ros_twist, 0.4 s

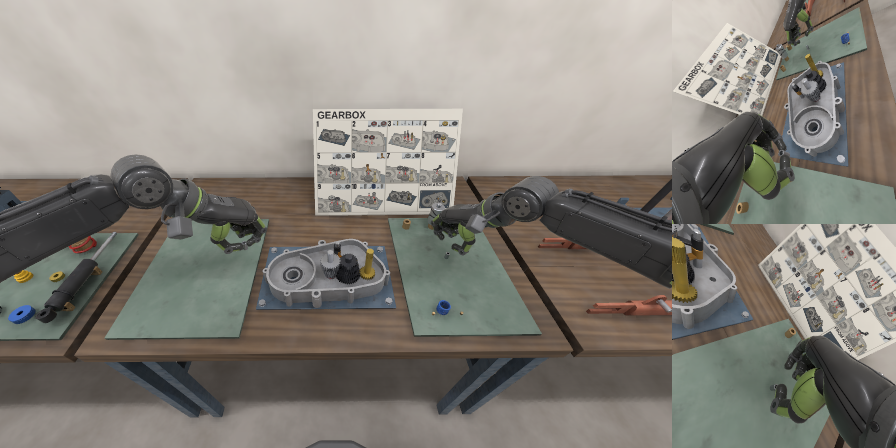R 548 -272 51, -4 -2 -100, 86 50 -4, 14, tips 17 27 106, 17 67 108, 6 43 74, -10 41 66, -21 39 60. L 480 186 119, 0 0 -100, -58 81 0, 0, tips 17 -35 106, 19 -56 108, 6 -44 68, -10 -41 60, -21 -41 55. Base. Head 0 43. Camera 105 0 536, 73 0 -68, 0 -100 0

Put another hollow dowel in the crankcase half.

right_twist: {linear: {x: 0.006, y: -0.029, z: -0.073}, angular: {x: 0.01, y: -0.02, z: 0.01}}
right_gripper: {position: 0.010}
right_thumb: {thumb_x: 0.001, thumb_y: 0.006, thumb_z: 0.000}
right_index: {index_x: 0.000, index_y: -0.003, index_z: 0.001}
right_middle: {middle_x: 0.000, middle_y: 0.000, middle_z: -0.002}
right_ring: {ring_x: 0.000, ring_y: 0.000, ring_z: 0.000}
right_little: {little_x: 0.000, little_y: 0.000, little_z: 0.003}
left_twist: {linear: {x: 0.000, y: 0.000, z: 0.000}, angular: {x: 0.00, y: 0.00, z: 0.00}}
left_gripper: {position: 0.000}
left_thumb: {thumb_x: 0.000, thumb_y: 0.000, thumb_z: 0.000}
left_index: {index_x: 0.000, index_y: 0.000, index_z: 0.000}
left_middle: {middle_x: 0.000, middle_y: 0.000, middle_z: 0.000}
left_ring: {ring_x: 0.000, ring_y: 0.000, ring_z: 0.000}
left_little: {little_x: 0.000, little_y: 0.000, little_z: 0.000}
cmd_vel: {linear: {x: 0.000, y: 0.000}, angular: {z: 0.000}}
head: {pan: 0.00, tilt: 0.00}
